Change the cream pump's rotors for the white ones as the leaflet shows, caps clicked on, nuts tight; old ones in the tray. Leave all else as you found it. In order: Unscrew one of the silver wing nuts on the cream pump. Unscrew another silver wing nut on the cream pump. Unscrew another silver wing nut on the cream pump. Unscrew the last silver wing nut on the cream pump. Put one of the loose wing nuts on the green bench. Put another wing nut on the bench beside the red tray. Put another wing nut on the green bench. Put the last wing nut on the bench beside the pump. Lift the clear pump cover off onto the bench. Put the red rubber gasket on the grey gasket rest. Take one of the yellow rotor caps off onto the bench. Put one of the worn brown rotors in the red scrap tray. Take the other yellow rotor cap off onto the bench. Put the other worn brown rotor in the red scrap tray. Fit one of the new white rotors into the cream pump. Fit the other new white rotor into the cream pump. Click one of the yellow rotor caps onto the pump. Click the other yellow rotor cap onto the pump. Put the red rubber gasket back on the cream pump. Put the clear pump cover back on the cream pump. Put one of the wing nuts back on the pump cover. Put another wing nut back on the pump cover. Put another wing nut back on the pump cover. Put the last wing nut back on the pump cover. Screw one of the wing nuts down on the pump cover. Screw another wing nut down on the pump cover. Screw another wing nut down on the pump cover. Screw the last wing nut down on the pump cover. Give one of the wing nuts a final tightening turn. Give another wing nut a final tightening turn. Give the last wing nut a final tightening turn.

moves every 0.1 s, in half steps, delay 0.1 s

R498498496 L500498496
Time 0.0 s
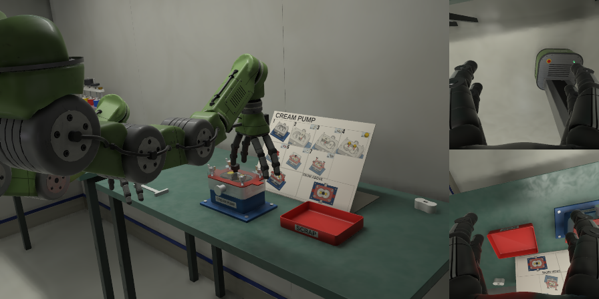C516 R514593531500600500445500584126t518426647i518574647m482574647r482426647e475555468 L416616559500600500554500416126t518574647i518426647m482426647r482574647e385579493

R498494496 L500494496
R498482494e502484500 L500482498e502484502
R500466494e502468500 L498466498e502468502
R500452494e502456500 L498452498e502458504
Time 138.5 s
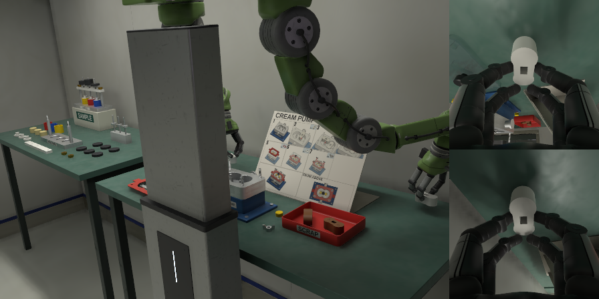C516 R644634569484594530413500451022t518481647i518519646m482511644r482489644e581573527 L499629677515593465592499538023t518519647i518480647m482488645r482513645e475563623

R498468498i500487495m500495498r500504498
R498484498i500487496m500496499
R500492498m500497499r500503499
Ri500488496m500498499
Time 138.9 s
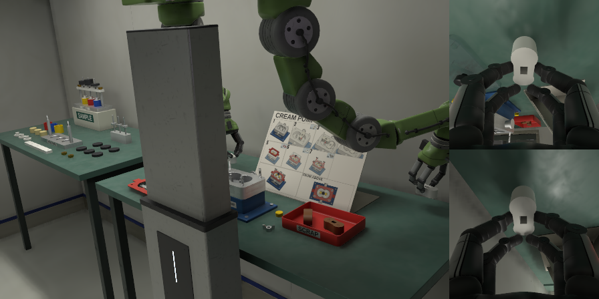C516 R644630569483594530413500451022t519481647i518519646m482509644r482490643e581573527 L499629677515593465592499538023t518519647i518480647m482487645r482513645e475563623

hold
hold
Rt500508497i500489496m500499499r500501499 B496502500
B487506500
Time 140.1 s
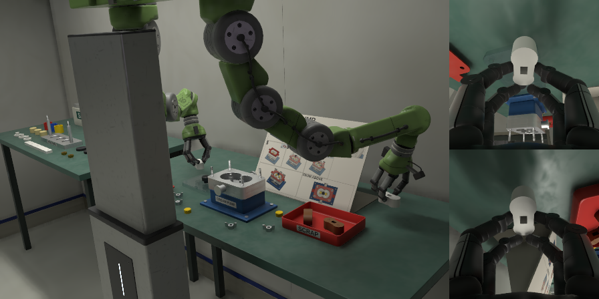C516 R608630556483594530413500451022t519481646i518519646m482509643r482490643e548572516 L463629664515593465593499538023t518519647i518480647m482488645r482513645e442563611

B441527499
B444525499
B449523499
B456520500
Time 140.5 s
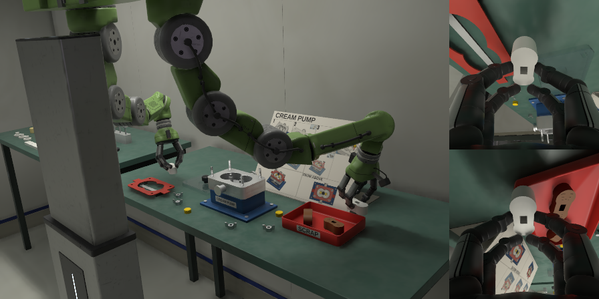C516 R582629547484594530413500452022t519481646i518519646m482510643r482490643e521572507 L437629655515593465593499537023t518519647i518480647m482488645r482513645e416563602

B465517500
B474512500
B484507499
hold
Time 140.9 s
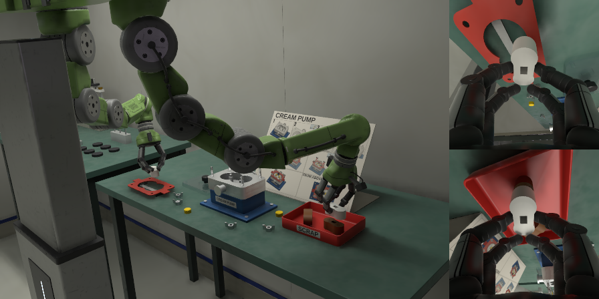C516 R566629542484594530412500452022t519481646i518519646m482510643r482490643e503572501 L421629650515592465593499537023t518519647i518480647m482488645r482513645e398563597

hold
hold
hold
hold
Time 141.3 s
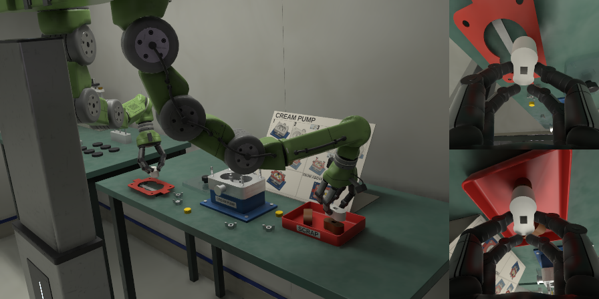C516 R568630542483594530412500452022t519481646i518519646m482510643r482490643e503572500 L423630651514593465593500537023t518519647i518480647m482488645r482513645e398563597

R492494496
hold
hold
Ri501487496
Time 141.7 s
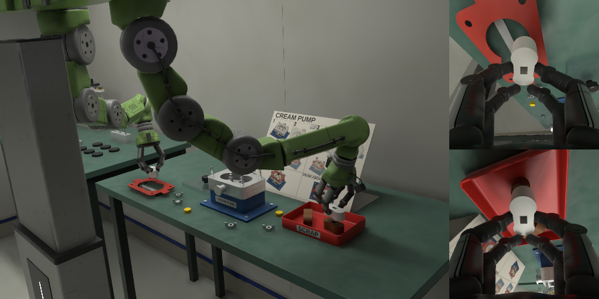C516 R567630541484594530412500452022t519481646i518519646m482510643r482490643e503572500 L422629650515593465593499537023t518519647i518480647m482488645r482513645e398563596

hold
R498494500 L502498496500498500500
R490478503500498500500 L511492487500492500500
R480458507500494500500 L523486479500482500500
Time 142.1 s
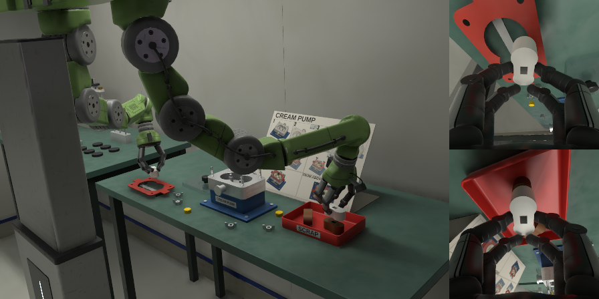C516 R566628542483594530413500451022t519481646i518519646m482510643r482490643e503572500 L424629650515593465592500540023t518519647i518480647m482488645r482513645e398563595

R463442520500488500500 L538480468500474500500
R446434531500484500500 L550476461502466500500
R434430538500482500500 L558474459502464500500
R432430542500482500500 L560476457500462500500
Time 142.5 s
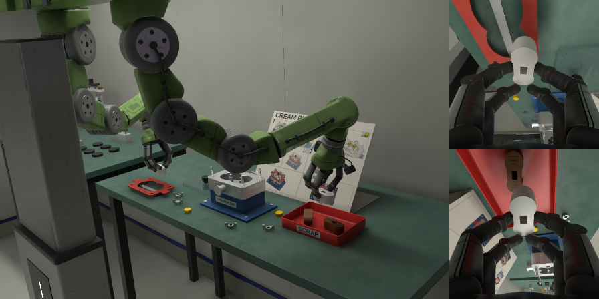C516 R558617547482594528417501444022t519481646i518519646m482510643r482490643e499572502 L432625644521593470582499557023t518519647i518480647m482488645r482513645e398566589

R436432542500482502500 L560474457500462500500
R442438537500482502500i501487495m501499500r501501500 L558474457500462500500
R453450529500486502500 L558472459498460498500
R467466518500490502500 L560472459500460498500
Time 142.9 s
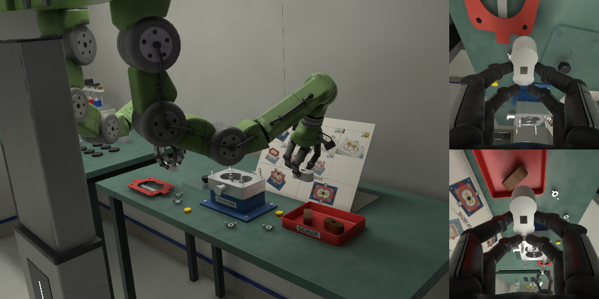C516 R545603555479594526425501434022t519481646i518519646m482510643r482490643e493568505 L446620635528593478563499578023t518519647i518480647m482488645r482513645e398570578

R482482507t499509497i501488496m501499500r501501500 L560472459500462500500
Re498474502 L560472457500462500500
Re500480500 L558472459498460500500e499510486
L558472459498460500500e501510482
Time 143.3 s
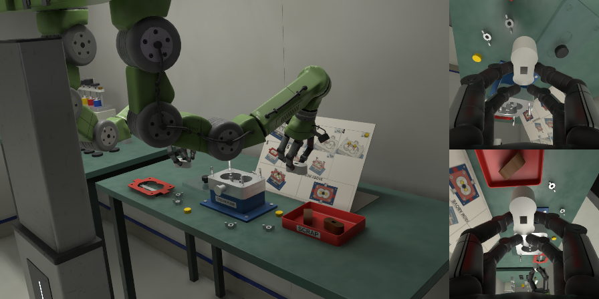C516 R542600557477594525427500432022t518481646i518519646m482510644r482490644e492565506 L459614626533594487538499592023t518519647i518480647m482488645r482513645e398574571

Ri501489496m501500500r501500500 L556472459500462500500e501506484
Ri501489496m501500500r501500500 L556474457500462500500e503504488
Rt500508497i501489496m501500500r501500500 L556472459500462500500
Ri501489496m501499500r501500500 L554474459500462500500
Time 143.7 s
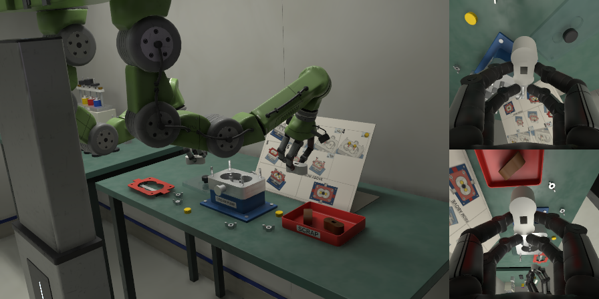C516 R542600557477594525427500432022t518481646i518519646m482510644r482490644e491563505 L471608618534594497510499599023t518519647i518480647m482488645r482513645e398575568

L556472459500460500500
L556472459498460498500
L556476461498462498500
L554482461500462500500
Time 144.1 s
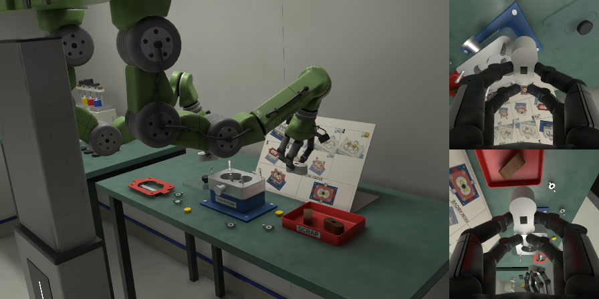C516 R542600557477594525427500432022t518481646i518519646m482510644r482490644e491563505 L484603610533594507481499598023t518519647i518480647m482488645r482513645e402575567

L554492459500462500500
L554504459498462500500
L554514459498462500500
L554520459500462500500
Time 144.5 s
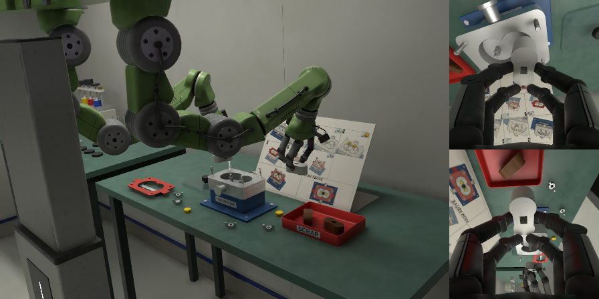C516 R542600557477594525427500432022t518481646i518519646m482510644r482490644e491563505 L496602601529594516454499589023t518519647i518480647m482488645r482513645e410575567

L550522461500464500500
L544524466498468500500
L529528476498478498500
L511528487500488498500
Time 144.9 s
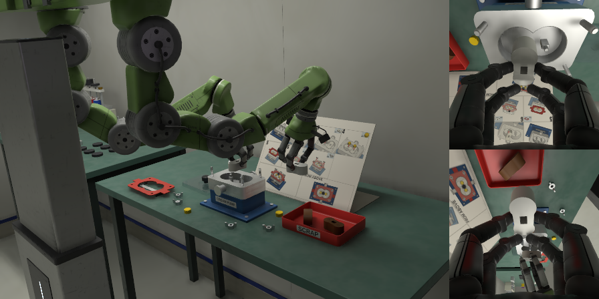C516 R542600557477594525427500432022t518481646i518519646m482510644r482490644e491563505 L506608594523595522433499574023t518519647i518480647m482488645r482513645e419574566

L500518496
hold
hold
hold
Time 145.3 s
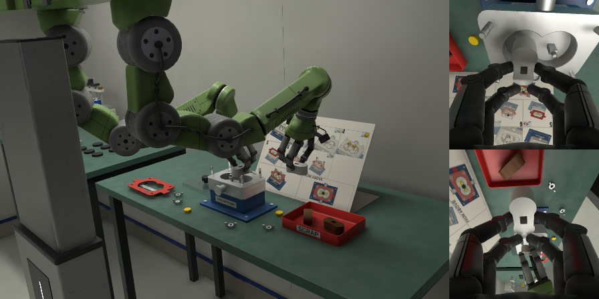C516 R542600557477594525427500432022t518481646i518519646m482510644r482490644e491563505 L507611593523594523431499572023t518519647i518480647m482488645r482513645e420575565

hold
hold
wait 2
L496502502498500498500
L496508502
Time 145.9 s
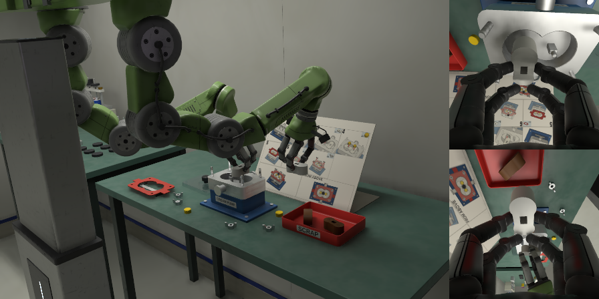C516 R542600557477594525427500432022t518481646i518519646m482510644r482490644e491563505 L507611593523594523431499572023t518519647i518480647m482488645r482513645e420576565

L496514502
L496516500
R498498500 L496516500
L498514498
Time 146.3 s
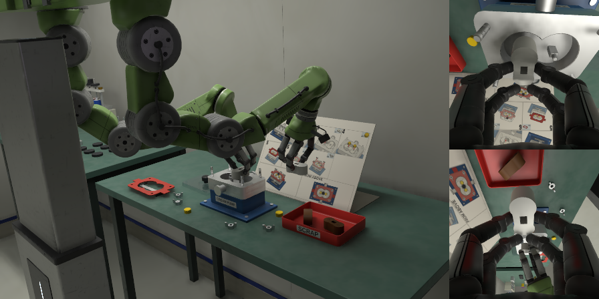C516 R542600557477594525427500432022t518481646i518519646m482510644r482490644e491563505 L507614593524594522431500572023t518519647i518480647m482488645r482513645e419577565

L498512498
L496512500
L496514500
L496514500
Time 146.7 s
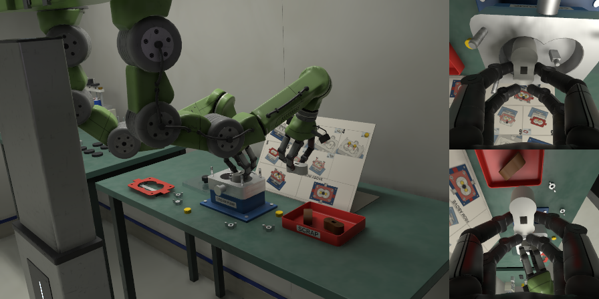C516 R542600557477594525427500432022t518481646i518519646m482510644r482490644e491563505 L507618593524594522431500572023t518519647i518480647m482488645r482513645e419578565

L498510500
hold
hold
hold
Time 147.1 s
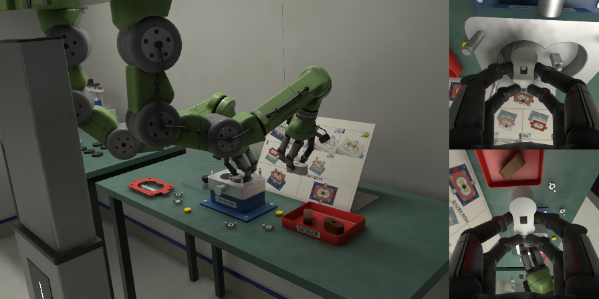C516 R542600557477594525427500432022t518481646i518519646m482510644r482490644e491563505 L507620593524594522431500572023t518519647i518480647m482488645r482513645e418578565

L496502498
L496508500
L496510500
L496508500t500497499i500506498
Lt500499500i500502500
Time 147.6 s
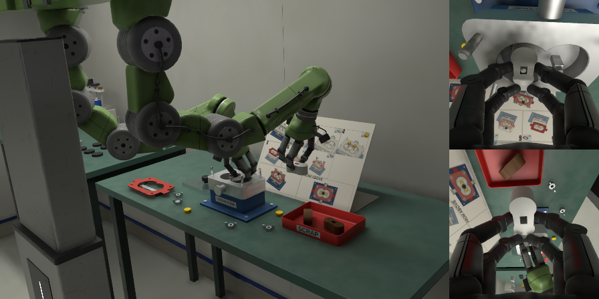C516 R542600557477594525427500432022t518481646i518519646m482510644r482490644e491563505 L507621593524594522431500572023t518519647i518480647m482488645r482513645e418578565

Lt500501500i500499500r500501500
Lt500501500i500499500m500498500r500502500
Lt500502499i500498499m500497500r500503500
Lt500503500i500498500m500496500r500504501
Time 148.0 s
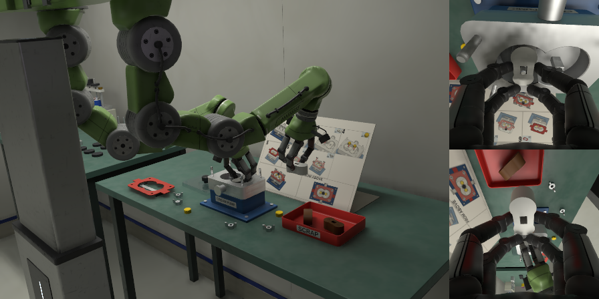C516 R542600557477594525427500432022t518481646i518519646m482510644r482490644e491563505 L507622593524594522431500572026t518520647i518478647m482487645r482512645e418579565

Lt500505500i500495500m500492501r500510501
Li500497500m500492501r500512502
Lt500502500i500497500m500492501r500513502
Ri501490497m500498499 Lm500493501r500512502
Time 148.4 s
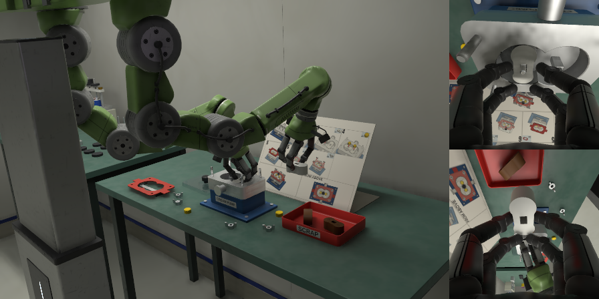C516 R542600557477594525427500432022t518481646i518519646m482510644r482490644e491563505 L507621593524594522431500572033t518525647i518475647m482480645r482519645e418578565

L498500500i500498500m500493502r500511502
L498494500
L496486500i500498500m500495501
L498474500i500501500m500499500r500500501
